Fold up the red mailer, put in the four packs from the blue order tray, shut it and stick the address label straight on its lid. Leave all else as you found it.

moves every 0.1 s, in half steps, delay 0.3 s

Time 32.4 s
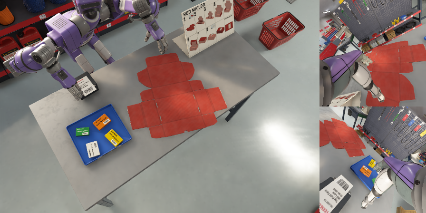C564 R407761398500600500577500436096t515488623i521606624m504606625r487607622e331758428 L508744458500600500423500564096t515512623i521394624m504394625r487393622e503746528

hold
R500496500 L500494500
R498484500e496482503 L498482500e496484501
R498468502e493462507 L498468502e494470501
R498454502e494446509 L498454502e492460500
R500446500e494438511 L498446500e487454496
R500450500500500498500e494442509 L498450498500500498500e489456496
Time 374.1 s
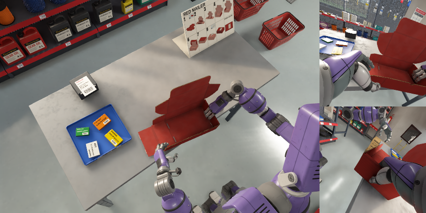C564 R595803385489599492421487440003t516551623i521571625m504567625r488566619e672774362 L531782326556562554570500428052t515486624i521420625m504419625r488419622e565790235

R500500508500494500500 L467528507516500480500
R502500510500494500500 L471530516516498480500
R502500510500494500500 L476532525517498482500
R502500512500494502500 L480536535517500484500
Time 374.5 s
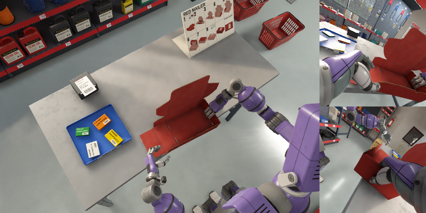C564 R595803387490599491424486437003t516551623i521571625m505567625r488566619e671772363 L522787324564546562570500428052t515486624i521420625m504419625r488419622e565790236

R502500512500494502500 L482536542513500485500
R500500510500494500500 L484532542512500487500
R499500506500494500500 L487528535508498490500
R499500504 L491520526507498493500
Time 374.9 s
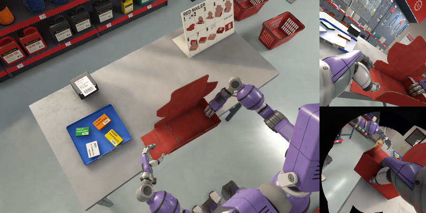C564 R595803389490599491427486433003t516551623i521571625m505567625r488566619e669770365 L516793329569528567570500428052t515486624i521420625m504419625r488419622e564791244

R500500502 L497510515
hold
L500502500
hold
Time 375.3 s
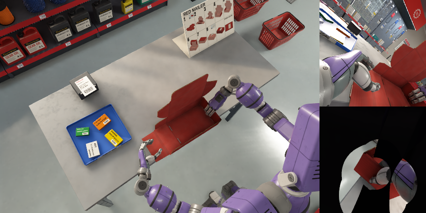C564 R595803390490599490429486431003t516551623i521571625m505567625r488566619e667769366 L513798337570518569570500428052t515486624i521420625m504419625r488419622e562790252

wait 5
L500500510
L498500521502502502500
R500498500 L496500533
L496500540503502504500
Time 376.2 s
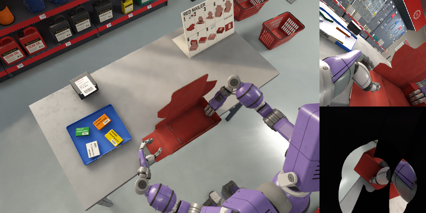C564 R595803390490599490429486431003t516551623i521571625m505567625r488566619e667769366 L513799337570517569570500429052t515486624i521420625m504419625r488419622e562790253

L496500544
L495500546503500504500
R500500500 L491500545
L490500543
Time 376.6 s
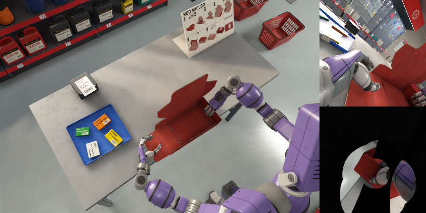C564 R595803390491599490429487431003t516551623i521570625m505567625r488566619e667769366 L513799344571517568569502428052t515486624i521420625m504419625r488419622e560789258

L498500539
L509500535
L524500530
L534500526e515510495
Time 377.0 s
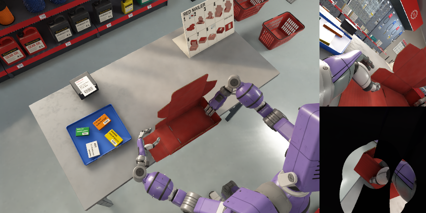C564 R595803390491599490429487431003t516551623i521570625m505567625r488566619e667769366 L511799353571517568569504428052t515486624i521420625m504419625r488419622e556786265

Rt495525487 L532502518
L523502512e505506487
hold
L502500502
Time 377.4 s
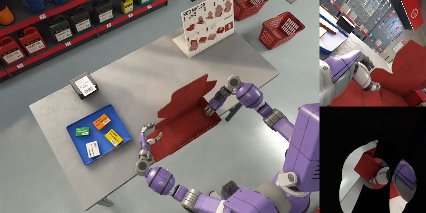C564 R595803390490599490429486431003t516551623i521570625m505567625r488566619e667769366 L515799360571518568569504428052t515486624i521420625m504419625r488419622e558786268

hold
hold
hold
L501500496
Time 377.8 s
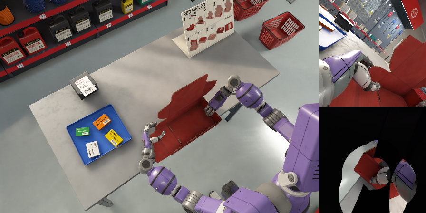C564 R595803390490599490429486431003t515550624i521570625m505567625r488566619e667769366 L518799361571518568569504428052t515486624i521420625m504419625r488419622e559787266

L505500493
L506500491
L506500489500500498500
L506500489
L506500489
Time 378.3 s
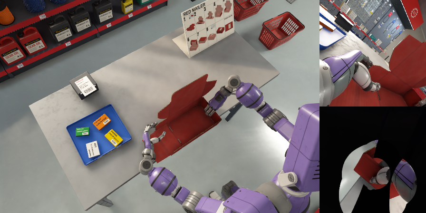C564 R595803390490599490429486431003t515550624i521570625m505567625r488566619e667769366 L519799360571518568569504428052t515486624i521420625m504419625r488419622e559787265

L506500489498500500500
Rt497525487i501489498 L506500489
L506498491
L504500489
